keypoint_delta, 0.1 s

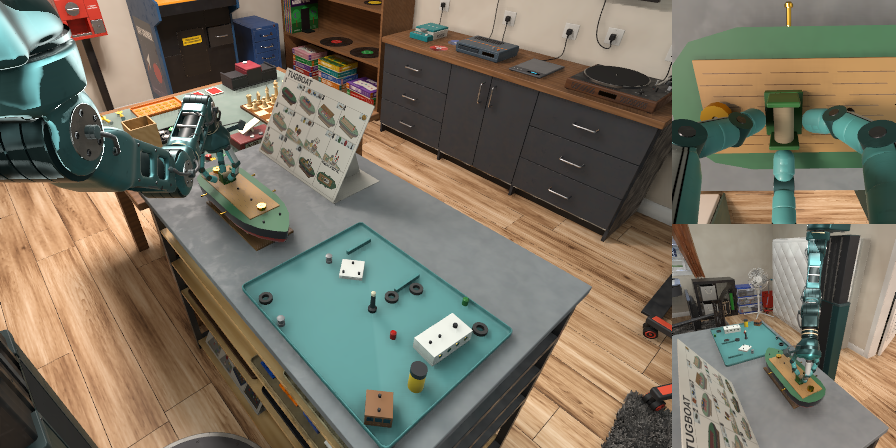R -324 641 1026, 5 100 4, 17 3 -99, 35, tips 0 -26 152, 22 13 152, -22 13 152. Base. Camera 1586, 0 63 78, 100 0 0

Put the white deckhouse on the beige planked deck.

R501483499499500505501500496t500497500i503502500m497502500 B500500500
